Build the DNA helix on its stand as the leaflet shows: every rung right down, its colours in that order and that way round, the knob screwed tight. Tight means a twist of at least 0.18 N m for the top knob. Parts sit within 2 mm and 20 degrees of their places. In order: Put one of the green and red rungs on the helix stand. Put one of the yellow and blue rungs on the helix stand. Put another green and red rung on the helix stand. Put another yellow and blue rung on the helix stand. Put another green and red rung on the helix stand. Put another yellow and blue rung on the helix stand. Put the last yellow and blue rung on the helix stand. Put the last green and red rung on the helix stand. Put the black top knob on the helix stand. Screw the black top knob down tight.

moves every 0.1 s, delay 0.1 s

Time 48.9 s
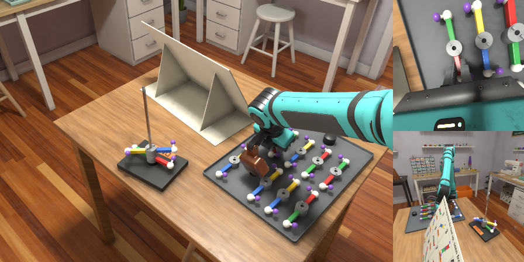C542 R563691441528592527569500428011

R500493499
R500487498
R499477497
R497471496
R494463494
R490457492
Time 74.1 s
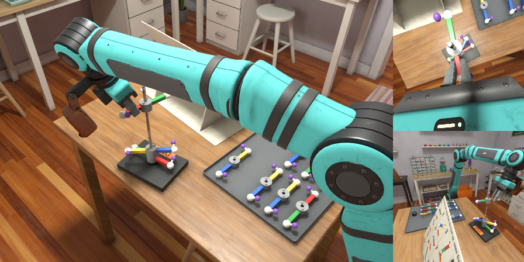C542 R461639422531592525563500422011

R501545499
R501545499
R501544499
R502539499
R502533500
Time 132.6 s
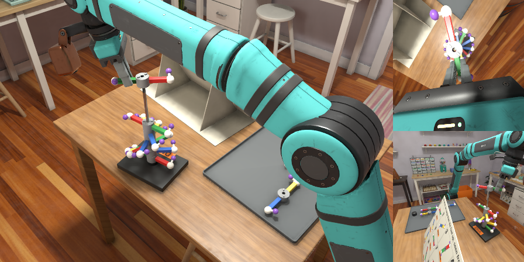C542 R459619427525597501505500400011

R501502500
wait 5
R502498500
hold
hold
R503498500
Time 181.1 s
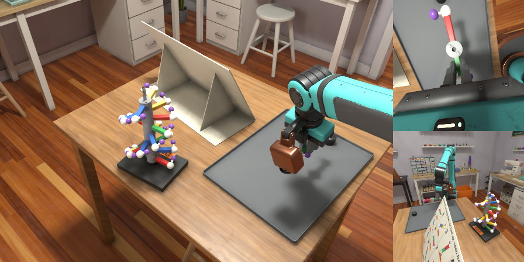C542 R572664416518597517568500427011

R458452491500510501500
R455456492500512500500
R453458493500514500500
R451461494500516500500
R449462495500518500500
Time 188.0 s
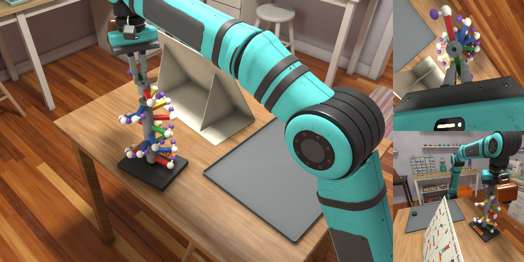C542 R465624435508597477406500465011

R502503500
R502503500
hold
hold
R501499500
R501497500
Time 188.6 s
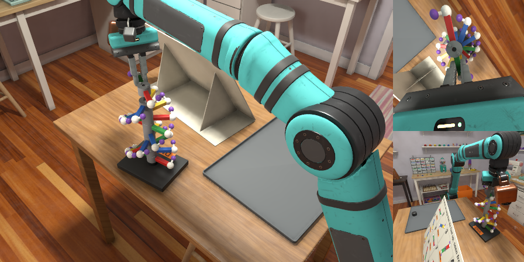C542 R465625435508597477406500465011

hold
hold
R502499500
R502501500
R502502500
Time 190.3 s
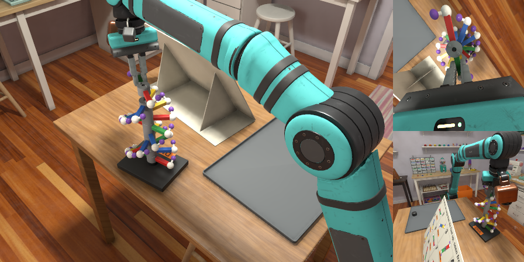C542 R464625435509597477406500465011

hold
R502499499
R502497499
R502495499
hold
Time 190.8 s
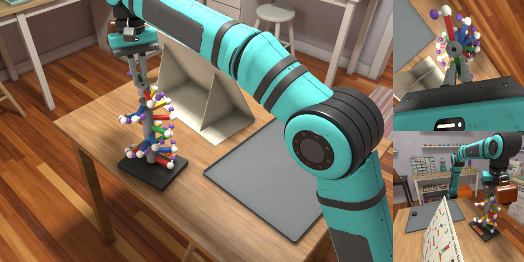C542 R465625435509597477406500465011

hold
hold
R501499500
R501500500
hold
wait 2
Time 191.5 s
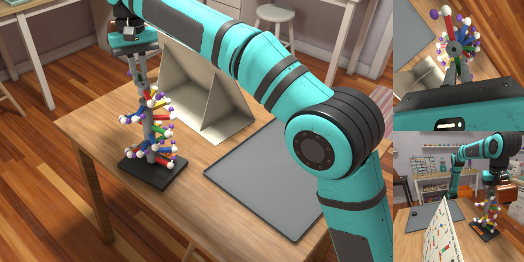C542 R464625435509597477406500465011

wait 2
R501499499
R501500499
hold
R501501500
R502501500
R502501500
hold
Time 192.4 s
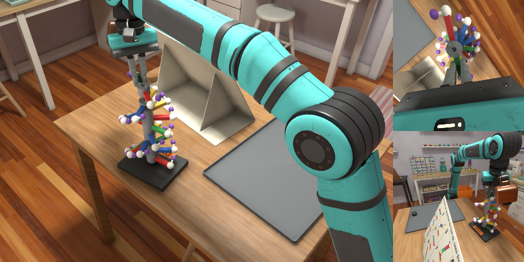C542 R464626435509597477406500465011

R501499499
hold
hold
hold
R501500500
R502502500
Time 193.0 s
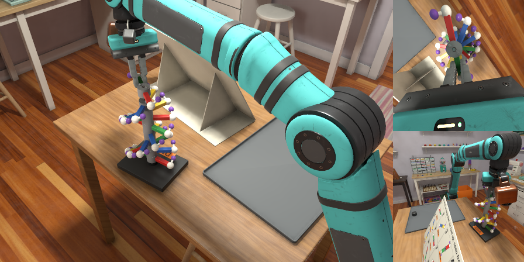C542 R464626435509597477406500465011

R502505500
R502506500
R501506499
R501506499
R501504499
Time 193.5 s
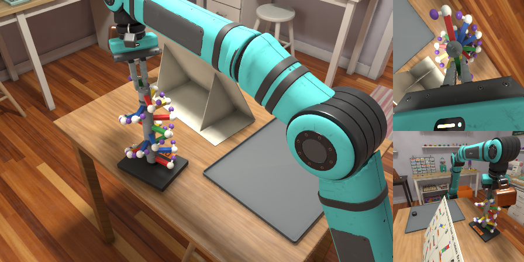C542 R464629435509597477406500465011

R501503500
hold
R501501500
hold
hold
R501500500500500500520
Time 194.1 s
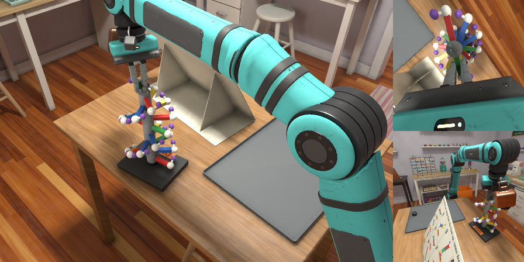C542 R464630435509597477406500465011

R501499500
hold
hold
hold
hold
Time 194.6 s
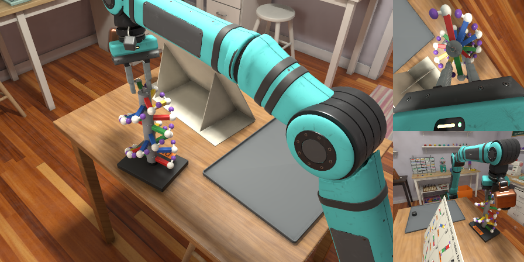C542 R464631435509597477406500465031

R501491501
R501483502
R502470502
R505463499500499500500
R517460488501493501500
R531464476502487501500
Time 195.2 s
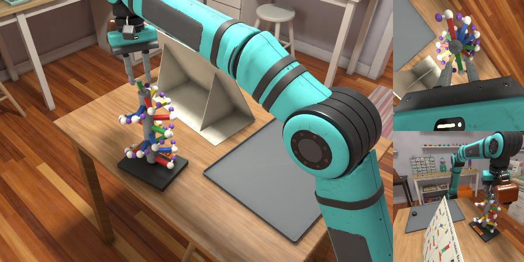C542 R464623436509597477406500465031

R545473468503482502500
R551484467503479502500
R554495472503477502500
R556501477503476502506
R557505482503477502500
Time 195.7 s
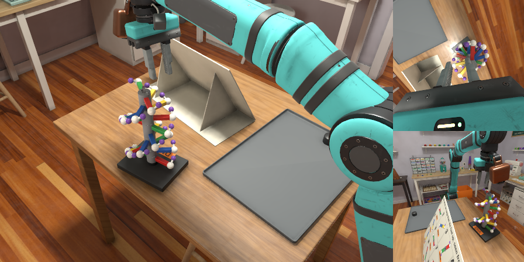C542 R481613424511598483418500442031

R558507485503477502505
R558511489502477502500
R560514492502476503506
R561516495502476503500
R562517498502477503505
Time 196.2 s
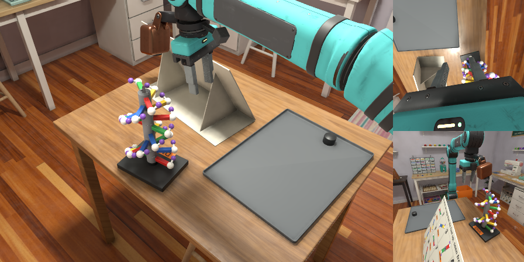C542 R506617418513599491443500418048

R561518501502477503500
R561521504501477503503
R561522507501478503500
R561524509501479503500
R560525512501480503500
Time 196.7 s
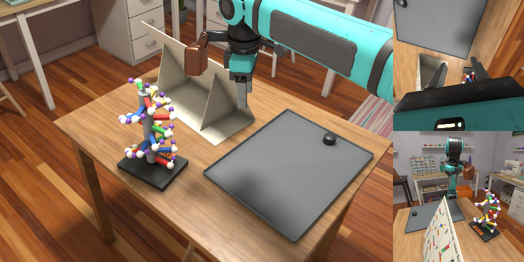C542 R532626418509600497475499403056

R560526515501480503500
R559526518501481503500
R558527519501482502500
R556528521500483502500
R554530523500484502500
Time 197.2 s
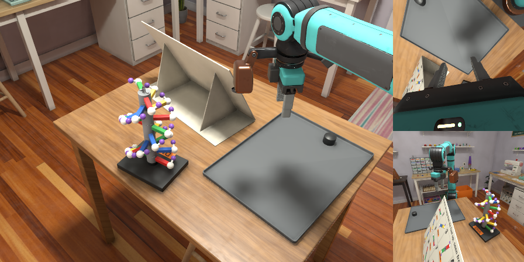C542 R555636424505600500502500400056

R553531525500485502500
R552531526500487501500
R551532527500488501500
R549533528500489501500
R548536528500491501500
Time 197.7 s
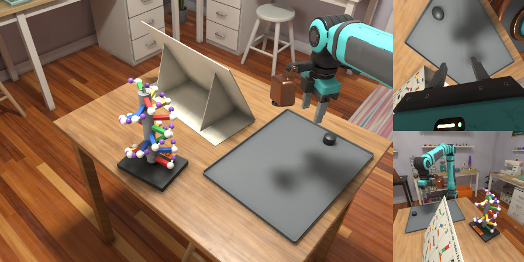C542 R580651435501600500526500403056

R546539529500493500500
R543542529
R538544528
R530543523
R522540517500500500500
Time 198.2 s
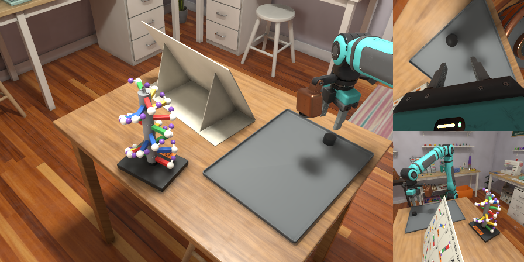C542 R600669448500600500536500407056

R514533510
R507527506
R503522502
R501519501
R500516499
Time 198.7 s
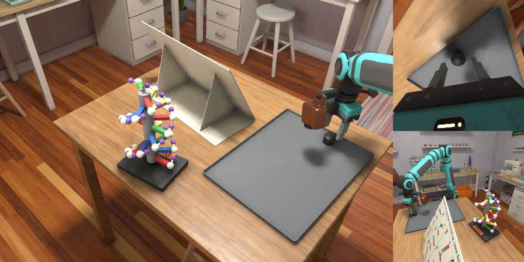C542 R606683453500600500536500407056

R499513499
R499510499
R499506499
hold
R500500499
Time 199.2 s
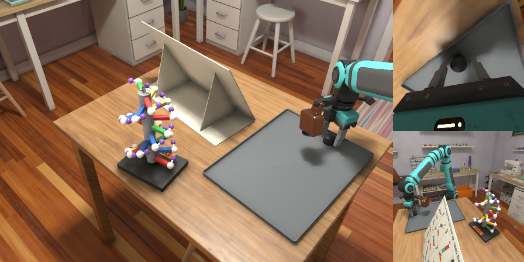C542 R606689453500600500536500407056

hold
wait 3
R498499498
hold
hold
hold
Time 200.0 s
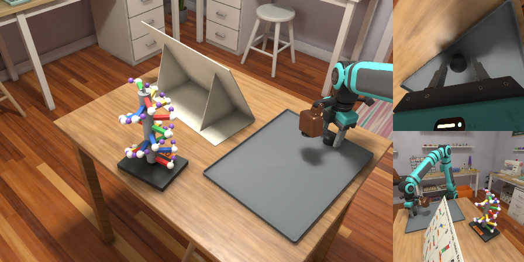C542 R606690453500600500536500407056

hold
R499501499500500500494
R499503499
R499505499500500500495
R500504499
hold
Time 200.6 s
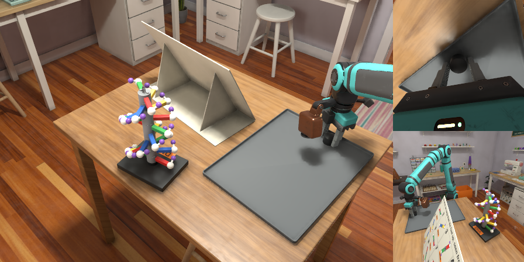C542 R606691453500600500536500407045

hold
hold
R500498499501500500495
hold
R500499499500500500495
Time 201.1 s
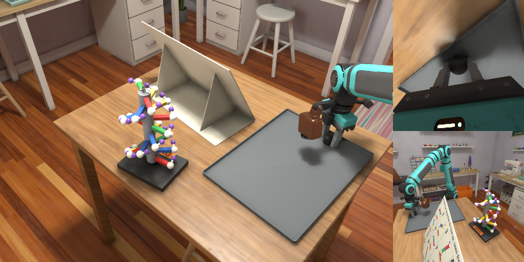C542 R606692453500600500536500407040

hold
R499499499500500500495
hold
hold
R500499499
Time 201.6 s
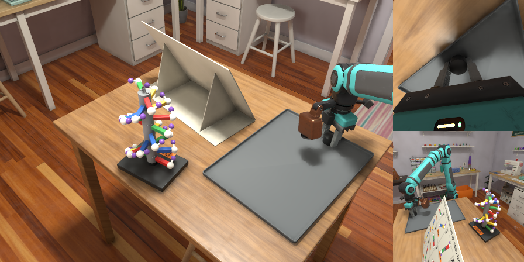C542 R606692453500600500536500407037

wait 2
R500494499
R499488498
R498478497
R496471495
R492464493
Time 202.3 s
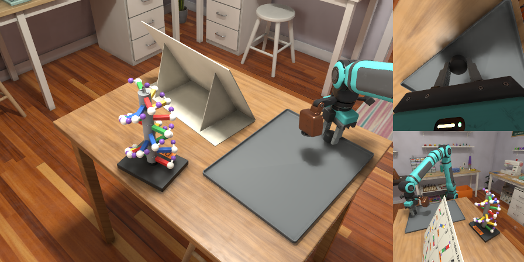C542 R605688452500600500536500407037

R487459491
R480453487500499500500
R474450484500498500500
R469448481500496500500
R464449479500494500500
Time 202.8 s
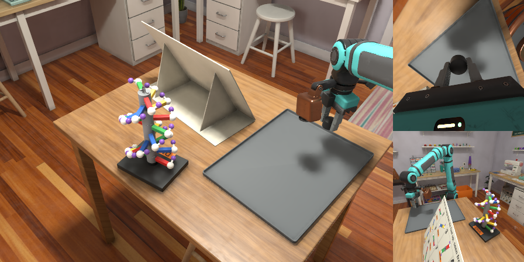C542 R598669448500600500537500407037

R461452479500492500500
R459455479500490500500
R457458479500489500500
R455460480500488500500
R453462480499486501500
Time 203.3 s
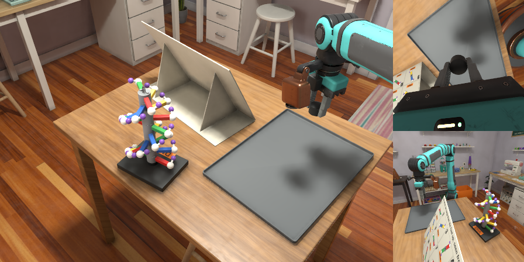C542 R581650440501600501549500413037

R452464481499485501500
R451466482499484501500
R449468483500483500500
R447470484500482500500
R446471485500481500500
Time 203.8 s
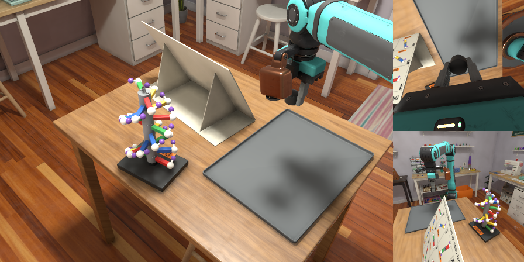C542 R560635432501600500568500426037

R444473486500480501500
R443474488500480501500
R442476489500479501500
R442478490500478501500
R443480491499477501500
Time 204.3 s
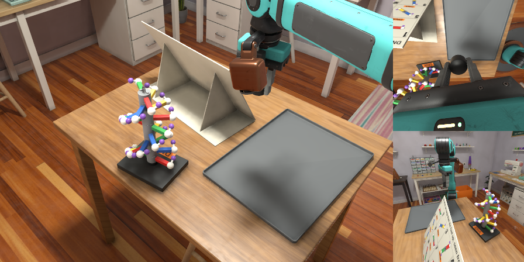C542 R536624427501600501586500449037

R444482492499477500500
R445484493500477500500
R446486494500478500500
R448488495500478501500
R450490497500478501500
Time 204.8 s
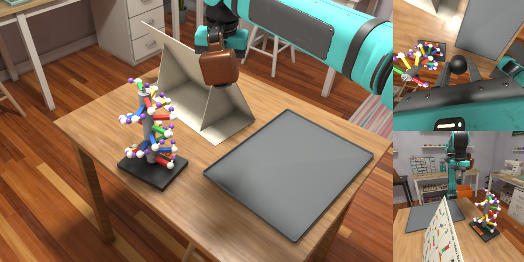C542 R512617425501600500598499481037

R452492498500477501500
R453493499500477501500
R454494500500477500500
R455496501500478500500
R456498501500478500500
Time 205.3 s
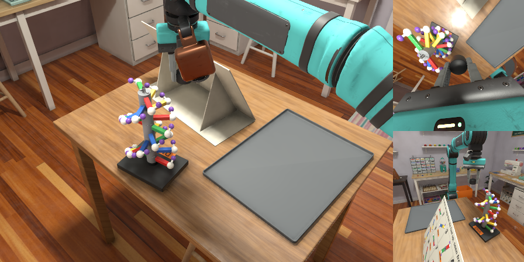C542 R491614425500600500599500515037

R458499502500478501500
R462501503500479501500
R467503504500482501500
R472507503500485500500
R477509503500489500500
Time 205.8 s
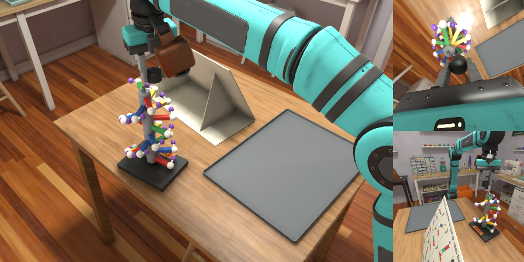C542 R473615426500600500590500544037

R484510502500493500500
R491509502
R497507501
R500504500
R501501500
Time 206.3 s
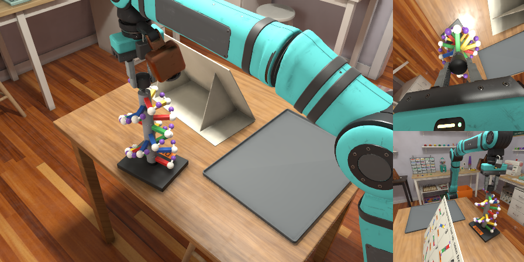C542 R467620427500600500586500552037

hold
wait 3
R503499500
hold
hold
R502498500
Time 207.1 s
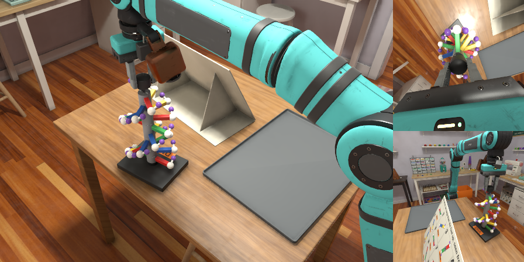C542 R467620427500600500586500551037

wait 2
R501499500
R500500500
R500501499
R501502499
R502502499
R502502500
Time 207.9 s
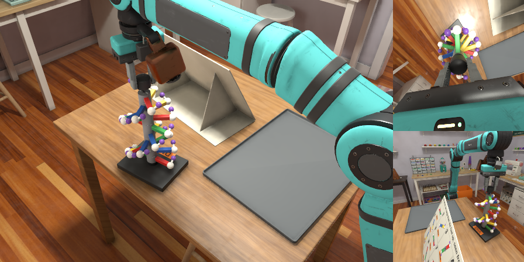C542 R467621427500600500586500551037

hold
R501501500
hold
hold
hold
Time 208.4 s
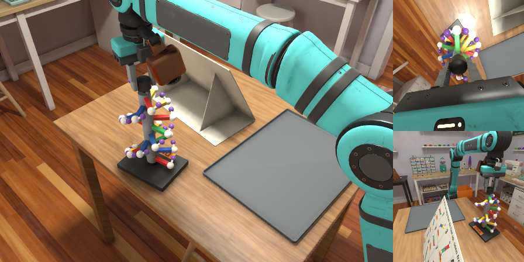C542 R467622428500600500586500551037

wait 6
R501499499
R501500499
R501501499
hold
R501500500
hold
R501499500
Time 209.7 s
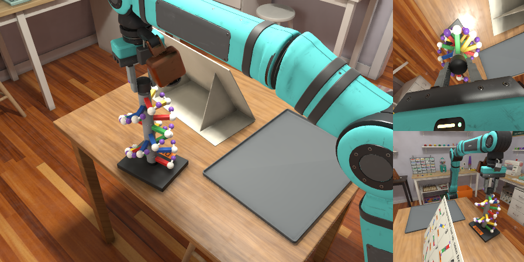C542 R467623427500600500586500551037

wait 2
R501499500500510500500
R501499500500521500500
R501499500501537501500
R501499500501548501500
R500499500501555501500
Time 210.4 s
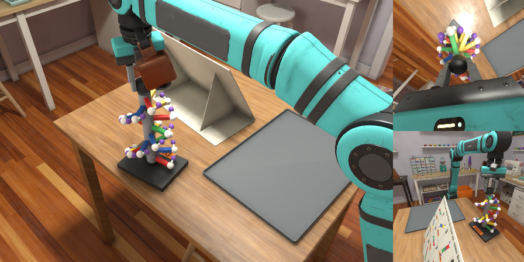C542 R467623427500600500597500526037

R500499500500557500500
R500499500500558500500
R501499500500558501500
R501499500500558501500
R501499500500558501500
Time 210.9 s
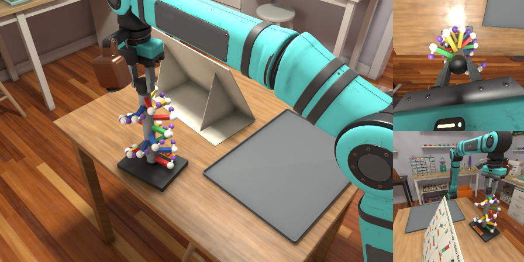C542 R467623427501600500583499444037

R501499500500558500500
R501498500501558500500
R501498500501558500500
R501498500501556501500
R501499500501548501500
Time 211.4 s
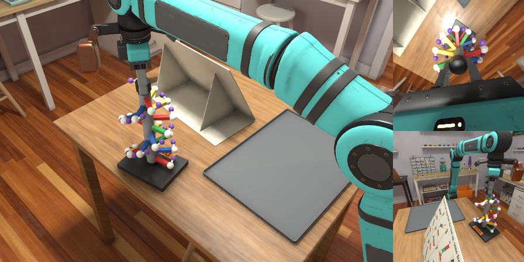C542 R467623427501600500510500401037

R502499500501537501500
R502499500500522500500
R501498500500511500500
hold
hold
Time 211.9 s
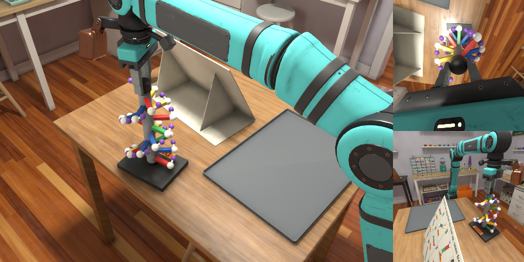C542 R467623427500600500468500405037

hold
R502499500500509500500
R502499500500519500500
R502499500500534500500
R501499500500545500500
R501499500500552500500
